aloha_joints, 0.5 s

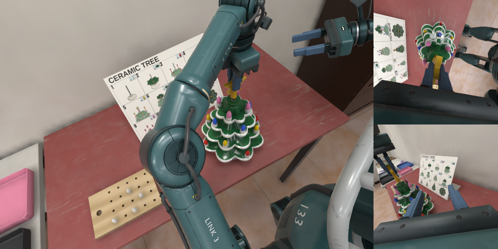R joints 113 82 -90 111 -46 41 -32, 484 -246 1112, 59 76 -26, 79 -61 0, 56. L joints 134 4 -104 61 -47 104 -36, 447 -1 1122, 0 1 -100, -100 4 0, 12. Torso joints 259. Base. Camera 128 231 1518, 56 -13 -82, -43 -89 -15
[2.345, 0.069, -1.816, 1.062, -0.814, 1.808, -0.627, 0.11, 1.969, 1.424, -1.570, 1.929, -0.799, 0.708, -0.557, 0.51, 0.259, 0.000, 0.000, 0.000]

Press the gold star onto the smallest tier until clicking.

[2.350, 0.061, -1.811, 1.039, -0.813, 1.825, -0.635, 0.00, 1.969, 1.424, -1.570, 1.929, -0.798, 0.707, -0.557, 0.51, 0.259, 0.000, 0.000, 0.000]
